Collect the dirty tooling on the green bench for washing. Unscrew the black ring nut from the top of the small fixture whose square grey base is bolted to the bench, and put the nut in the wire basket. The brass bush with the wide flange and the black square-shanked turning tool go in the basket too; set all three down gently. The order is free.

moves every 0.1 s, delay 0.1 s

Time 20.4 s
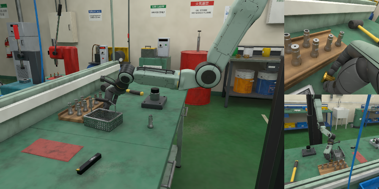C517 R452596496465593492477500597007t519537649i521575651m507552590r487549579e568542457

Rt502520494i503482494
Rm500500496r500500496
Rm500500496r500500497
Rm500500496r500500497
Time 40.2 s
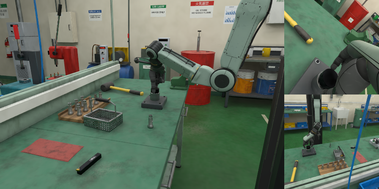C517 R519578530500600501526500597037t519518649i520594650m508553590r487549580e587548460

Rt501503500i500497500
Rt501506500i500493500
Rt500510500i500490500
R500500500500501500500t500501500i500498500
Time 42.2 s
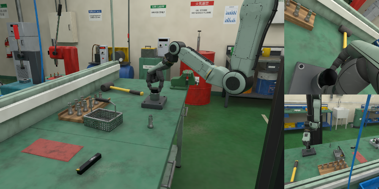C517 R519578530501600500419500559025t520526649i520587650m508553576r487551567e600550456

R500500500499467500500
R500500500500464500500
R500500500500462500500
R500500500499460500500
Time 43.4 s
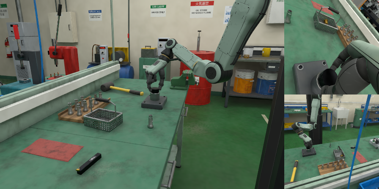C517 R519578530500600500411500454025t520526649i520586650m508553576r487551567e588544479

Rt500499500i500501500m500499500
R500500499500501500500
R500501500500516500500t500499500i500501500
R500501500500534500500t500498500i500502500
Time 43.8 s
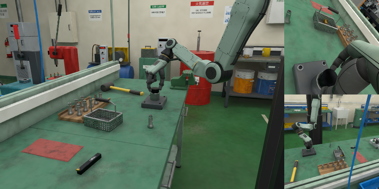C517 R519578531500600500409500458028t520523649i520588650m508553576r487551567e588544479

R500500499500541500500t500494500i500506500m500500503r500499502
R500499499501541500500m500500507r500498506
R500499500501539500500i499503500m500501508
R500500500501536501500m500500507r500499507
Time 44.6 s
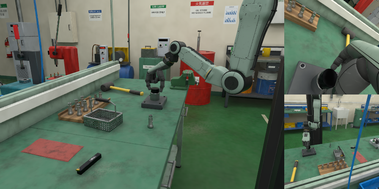C517 R519578530500600499423501564036t520518649i519594650m508553589r487548579e600550456

R500500500501531500500
R500500500501531500500m500500501
R499500500500532500500
R499500500500533499500
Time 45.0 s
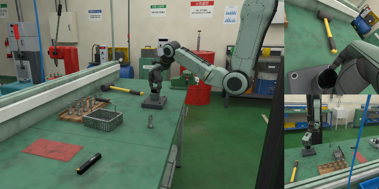C517 R519578530500600500462500592036t520518649i519594650m508553589r487548579e600550454

R500499500500535499500
R500500500500537499500
R499500500500534499500
R499499500500519499500
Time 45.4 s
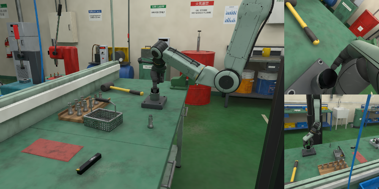C517 R519578530499600500516500599036t520518649i519594650m508553590r487548579e591549458

hold
hold
Rt500502500i500498500
Rt500506500i500494500
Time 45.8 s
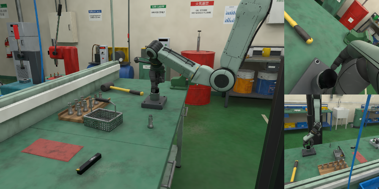C517 R519577530500600500526500597036t520518649i519594650m508553590r487548579e587548460

Rt499509500i500491500
Rt499501500i500499500
Rt500506499i501494499m500500498r500500499
Rt501514497i502486497m500499496r500500497
Rt502521495i503479495r500500496
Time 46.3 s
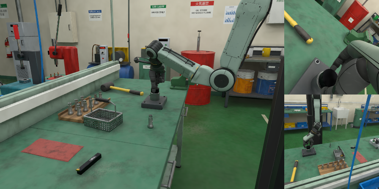C517 R519578530500600500526500597028t519523649i520589650m508553589r487548579e587548460

Rm500500496
R500500500500495500500t502521496i503479496m500500496r500500497
R500500500500480500500m500500496r500500497
R500500500500467501500m500500496r500500497
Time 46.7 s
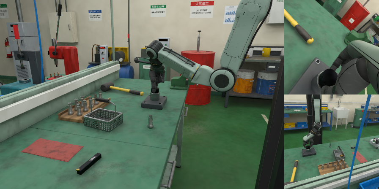C517 R519578530501600500522500597025t520526648i520587649m508552584r487548575e587548460

R500500500500463501500t501521495m500500496r500501497
R500500500500465500500m500500496r500501497
R500501500500467500500
R500501500500468501500m500501497r500501497
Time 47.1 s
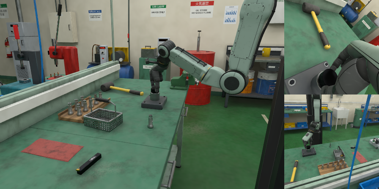C517 R519577530501600500471500596024t520526649i520586650m508552579r487549571e597549456

R500500500500468501500
R500500500500469500500
R500501500499469500500m500501499r500502499
R500501500499469500500
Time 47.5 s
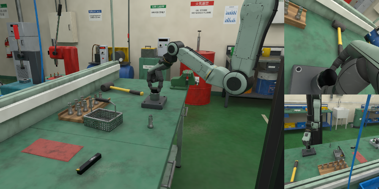C517 R519577530501600501429500570025t520526648i520586650m508553576r487550568e600550455

R500500500500468500500
R500501500500467500500
R500501500499465500500
R500501500499463500500
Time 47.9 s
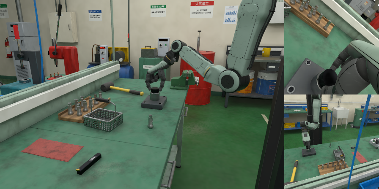C517 R519577530500600501404500527025t520526648i520586650m508554576r487552568e597549461

R500501501499459499500
R500501500499457499500
R500501500499468499500
R500500500499486499500
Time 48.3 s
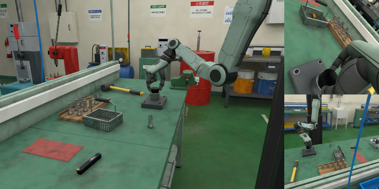C517 R519577530499600501406500466025t519526648i520586650m508554576r487552568e590545475

hold
hold
R500498500500500500500
R500496500
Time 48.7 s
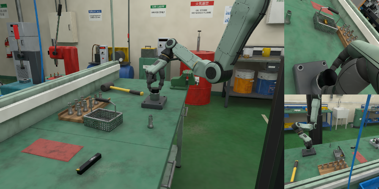C517 R519577530500600500411500455025t519526648i520586650m508554576r487552568e588544479

R500496500
hold
hold
hold
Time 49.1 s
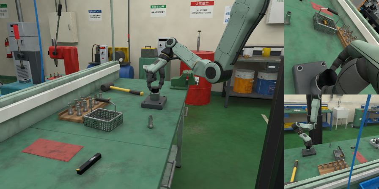C517 R519576530500600500411500455025t519526648i520586650m508554576r487552568e587544479

R500491500
R500481500
R499473500
R497470498500501500500
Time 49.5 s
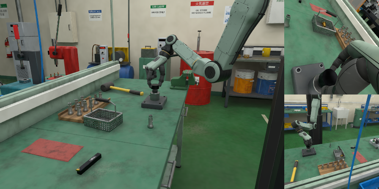C517 R519571530500600500411500455025t519526648i520586650m508554576r487552568e587544480

R488477489500506502500
R477488479499511505500
R468497470499515507500t502520496
R463502466499518509500
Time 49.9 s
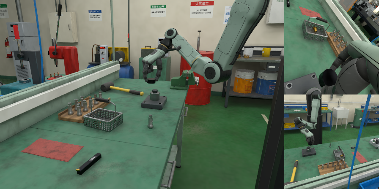C517 R511562524495600500406495466025t519526648i520586650m508554576r487552568e586544478

R462505464499519509500
R461506464499520509500
R461506465498520508500
R460506464496520506500
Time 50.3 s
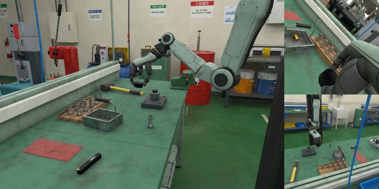C517 R494564508484599501401484495025t520526649i520586650m508554576r487552568e591548464

R460505465494520504500
R460505465493519503500
R460505466492519503500
R461505467492519503500
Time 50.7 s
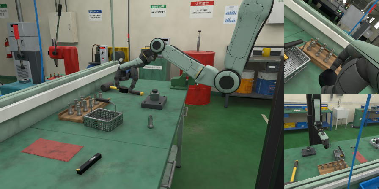C517 R476567493479598497405481526025t520526649i520586650m508554576r487552568e590549457

R468504473493516502500
R477503480495511502500
R488501490498506501500
R497501497
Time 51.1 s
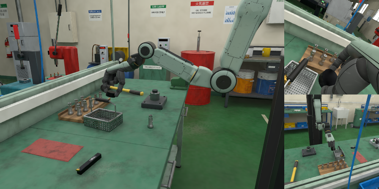C517 R463568482476597493414482547025t520526649i520586650m508554576r487552568e584547455

R500500500500500501500
hold
hold
R496507493t502519496i502482496
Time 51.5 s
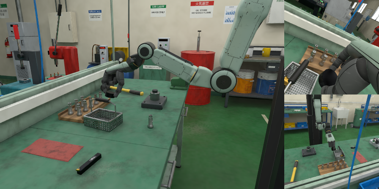C517 R463568482476597493414482548025t520526649i520586650m508554576r487552568e584547455

R493515485t502516497i501484497
R491520481500500501500t502514497i501486497
R491521481499500502500t501513498i501488498
R493522483495499503500t501512498
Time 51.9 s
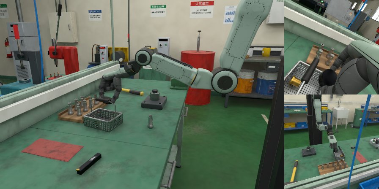C517 R459575475475597493414481548026t521525649i519586650m508554576r487552568e584548454

R496522486493498504500t500511498i501489498
R497520488493498504500
R498518490494498503500t500510498i501490498
R499518494499499501500
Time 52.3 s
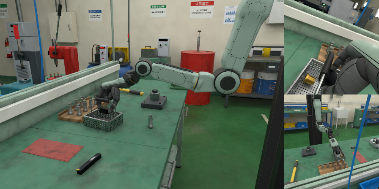C517 R457585469471594484414481547026t521525649i519587650m508554576r487552568e586548453

R500517498504501499500
R501513500505501498500
R501509501504501498500
R501506500503501498500
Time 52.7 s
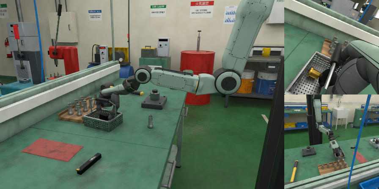C517 R457592468472595488414481547026t520525649i519586650m508554576r487552568e586548452

R501506500503501498500
R500507500503501498500
R500506500503501499500
hold
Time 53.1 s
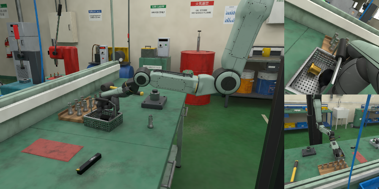C517 R457595468475596492414481547026t520525648i519586650m508554576r487552568e586548452

Rt499509498
Rt499509499
hold
R500502500t499507499i501493499
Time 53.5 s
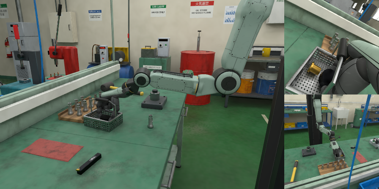C517 R458595468475597493414481548026t521525648i519587650m508554576r487552568e586548452

Rt500502500i501498500
R500502500t500499500i500501500
R500502500
Rt500499500
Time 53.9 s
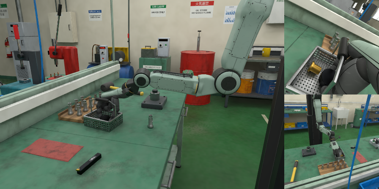C517 R458595468475597493414481548028t521525649i519589650m508554576r487552568e585548452

R500500500t500498500i500501500
R500499500t500496500i500502500
R500494500498499501500t499493500i500505500m500499504r500498503
R500488500495499502500t499493500i500505500m500498508r500499506
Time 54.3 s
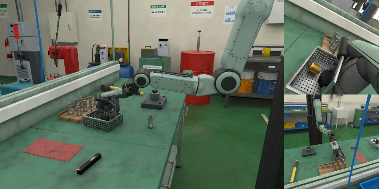C517 R458595468475597493414481547031t521522648i519591650m508554576r487552568e585548452

R499482500493498504500t499497500i500503500m500498509r500499506
R499479501493498504500m500499508r500499507
R501476506497500502500i500499500m500500506r500499506
R503474511503501499500t500501500r500498505
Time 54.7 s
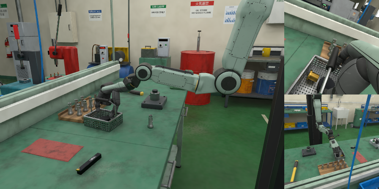C517 R457587468470594484414481547036t520518648i519594650m508552586r487550576e587548453

R504473514507502496500m499501502
R506472518508502496500
R508472522505501497500m500500501
R510475523m500500501
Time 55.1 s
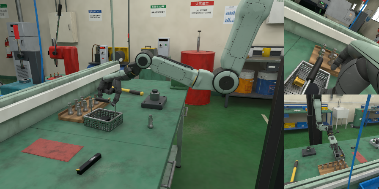C517 R460575475474596493414480548035t520518648i519594650m508552589r487548579e585548453

R507485515
R503495505
hold
hold
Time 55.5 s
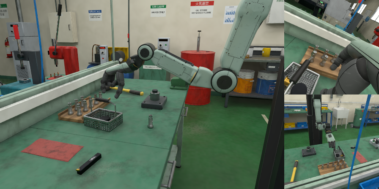C517 R462569481475597493414481548035t520519648i519594650m508552590r487548579e584548455

hold
hold
R506496486499500503500t500503500i500496500
R513493470499500506500t500507500i500493500
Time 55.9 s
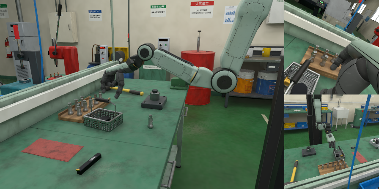C517 R463569480474596493414480548035t520519648i519594650m508552590r487548579e584548455

R518490460499500508500t500510500i501490500
R520489455498500509500t500509500i500494500
R520490453497499509500t500503500i500494500
R518492453497499508500t500502500
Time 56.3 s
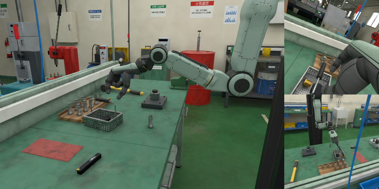C517 R470564462463592491417471548021t520528649i520585650m508552590r487548579e597550450

R513495452497499509500t500500499
R508498450496499508500t500505499i501493499m500500498r500500498
R502502449495499502500t500501500i500499500m500501500r500500501
R496506449495498495500i500497499m500501500r500500501
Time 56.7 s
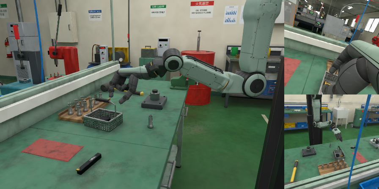C517 R475562440452587487421464549016t520531648i520580650m508552589r487548578e609550450

R489509451494497490500t500499501i500503500m500500501
R485512453493497488500i500502500
R482514455494497488500
R481515456494497489500
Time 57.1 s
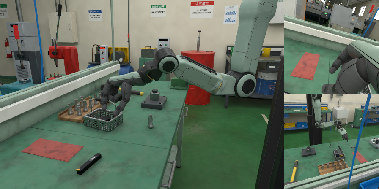C517 R471567418465591478415480549018t520530649i521581650m508553589r487548580e597550447

R481515457494497490500
R482515460495497491500
R486511470496498493500
R491507479497499495500
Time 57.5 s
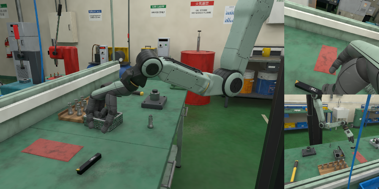C517 R463574399480593470412496547018t520530649i521582650m508553589r487548580e581546439

R495503490
hold
hold
hold
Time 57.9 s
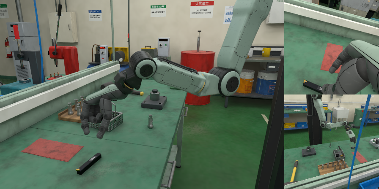C517 R461575395483593468411500546018t520530649i521582650m508553589r487548580e576545436

R499509498500500499500
R498519496500499499500
R497527495
R497530495
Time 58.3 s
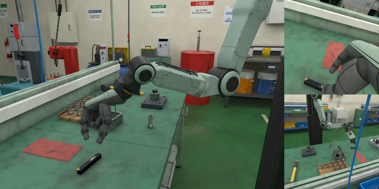C517 R461581394484593468411500546018t520530649i521582650m508553589r487548580e576545436

R498526496
R498520497
R498516498
R499514498
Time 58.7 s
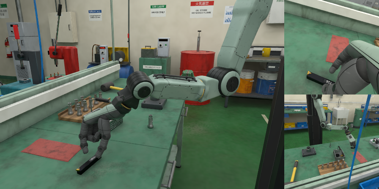C517 R460592392484593468411500546018t520530649i521582650m508553589r487548580e576545436

R500513499
R500511499
R500507499
hold
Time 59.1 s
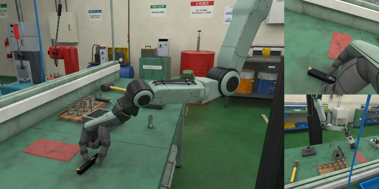C517 R460597391484593468411500546018t520530649i521582650m508553589r487548580e576545436

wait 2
Rt500504500i500497500
Rt500506500i500496500
Ri500496500
Rt500505500i500496500
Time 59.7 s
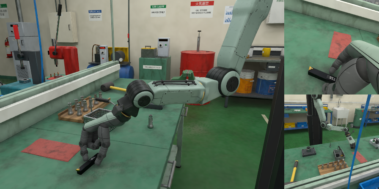C517 R459597391484593468411500546014t520533649i521580650m508552589r487548580e576544436

Rt499504500i500496500
Rt499504500i500496500
Rt500504500i501495500
Rt500505500i500495500
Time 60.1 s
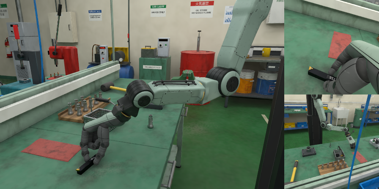C517 R459597391484593468411500546006t519539649i521575650m508552589r487548580e576544436

Rt500505500i500499500
Rt501508497i501492497m500500499r500500499
Rt502517494i503483494m500500496r500500496
Rt503523490i505475490
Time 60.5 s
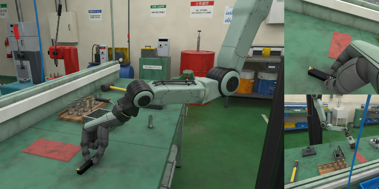C517 R460597391484593468411500546001t519542649i521573650m508552589r487548579e576544436

Rm500500496r500500496
Rt502523491m500500496r500500497
Rt503522492i501476490m500500496r500500497
Rt505522492m500500496r500500497
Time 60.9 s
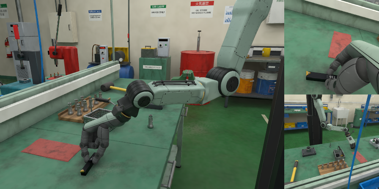C517 R459598391484593468411500546000t517544647i525572650m508553583r487548574e576544436

Rm500500496r500501497
hold
R500498501t507523492m500500497r500501497
R500490501m500501497r500501497
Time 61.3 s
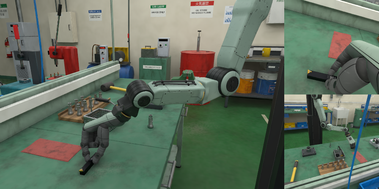C517 R459597391484593468411500546000t517543648i521572650m508553579r487549571e576544436

R500481500
R500470502
R501463507500499500500r499502499
R504465518499497501500
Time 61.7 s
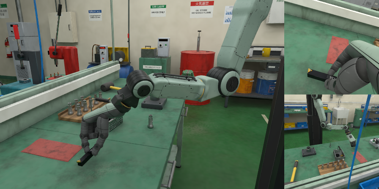C517 R459587392484593468411500546001t519543648i521572650m508554576r487550568e576544436

R506471531499495501500
R508477542499494501500
R509481547499494502500
R509484548499494502500
